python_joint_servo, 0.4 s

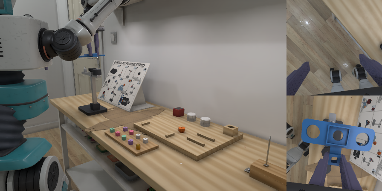R joints -29 139 45 97 131 -90 4, 425 -269 325, -1 -3 -100, 55 -83 2, 27. L joints 90 17 -64 78 84 -115 59, 508 92 247, 0 0 -100, 0 -100 0, 128. Torso joints 305. Base. Camera -729 -469 359, 97 -5 -23, -6 -100 -1
right.servo_j([-0.506, 2.433, 0.786, 1.690, 2.281, -1.579, 0.069])
right.gripper.move(0.027)
left.servo_j([1.576, 0.300, -1.122, 1.355, 1.471, -2.011, 1.034])
left.gripper.move(0.128)
torso.move(0.305)
base.move(0.000, 0.000, 0.000)

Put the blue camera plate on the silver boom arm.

right.servo_j([-0.867, 2.558, 1.094, 1.485, 2.125, -1.598, 0.175])
right.gripper.move(0.000)
left.servo_j([1.577, 0.299, -1.121, 1.355, 1.473, -2.013, 1.035])
